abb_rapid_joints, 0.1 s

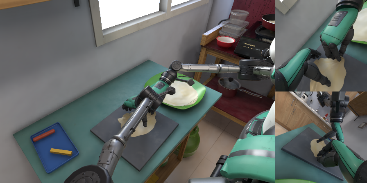R joints 54 45 -58 95 111 -56 -65, 472 -45 30, 0 37 -93, 0 93 37, 0, tips 15 40 124, 21 53 126, 4 52 125, -13 47 121, -28 49 109. L joints 82 39 -89 113 41 -68 64, 497 24 38, 1 -1 -100, -95 31 -1, 95, tips 15 8 124, 21 -103 125, 4 -101 126, -12 -103 122, -28 -102 103. Torso joints 229. Base. Camera 150 411 611, 51 -57 -65, -74 -67 0
T_ROB_R: MoveAbsJ [54.3,45.2,-57.8,95.2,111.4,-56.2,-64.7], vmax, fine, tool0;
T_ROB_R: g_MoveTo 0.0;
T_ROB_R: Set_thumb [14.8,40.2,124.2];
T_ROB_R: Set_index [21.0,53.2,126.4];
T_ROB_R: Set_middle [4.0,51.8,125.5];
T_ROB_R: Set_ring [-12.6,46.9,121.3];
T_ROB_R: Set_little [-27.8,49.3,109.4];
T_ROB_L: MoveAbsJ [81.7,38.7,-88.5,113.3,41.4,-67.7,64.3], vmax, fine, tool0;
T_ROB_L: g_MoveTo 95.5;
T_ROB_L: Set_thumb [14.8,8.5,124.2];
T_ROB_L: Set_index [21.1,-102.6,125.2];
T_ROB_L: Set_middle [4.1,-101.4,125.7];
T_ROB_L: Set_ring [-12.4,-102.9,121.9];
T_ROB_L: Set_little [-27.7,-102.1,103.4];
Set_torso [229.1];
Set_base [0.0,0.0,0.0];

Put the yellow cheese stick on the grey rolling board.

T_ROB_R: Set_thumb [15.8,48.3,122.1];
T_ROB_R: Set_index [20.5,47.5,124.0];
T_ROB_R: Set_middle [4.2,50.6,124.9];
T_ROB_R: Set_ring [-12.4,47.2,120.9];
T_ROB_R: Set_little [-27.8,49.2,109.4];
T_ROB_L: MoveAbsJ [83.0,39.6,-87.3,114.1,44.3,-67.8,61.5], vmax, fine, tool0;
T_ROB_L: g_MoveTo 90.2;
T_ROB_L: Set_thumb [14.8,5.0,124.6];
T_ROB_L: Set_index [21.1,-99.1,125.7];
T_ROB_L: Set_middle [4.1,-100.4,125.2];
T_ROB_L: Set_ring [-12.5,-99.0,121.9];
T_ROB_L: Set_little [-27.7,-100.3,104.6];
Set_base [0.1,0.0,0.0];
